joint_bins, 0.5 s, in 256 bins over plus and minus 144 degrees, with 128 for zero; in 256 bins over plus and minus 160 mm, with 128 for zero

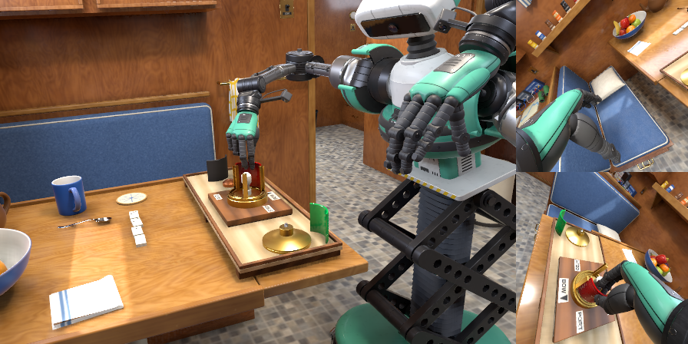R joints 128 76 -115 123 102 -47 -15, 473 -185 134, 4 2 -100, 55 84 4, 0, tips 15 38 124, 24 53 125, 7 53 125, -10 43 56, -22 42 51. L joints 28 67 35 124 77 -109 20, 410 400 301, 0 0 -100, -100 0 0, 96, tips 15 12 123, 21 -106 124, 4 -106 125, -13 -107 122, -28 -104 102. Torso joints 155. Base. Camera 807 832 471, -31 -89 -32, -94 35 -5

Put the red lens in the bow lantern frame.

130 128 125 128 128 129 128 8 126 113 133 130 136 131 129 136 131 128 128 128 128 128 128 128 128 128 128 128 128 128 255 128 128 128 128 128 128 128 128 128 128 128 128 128 128 128 128 128 128 128
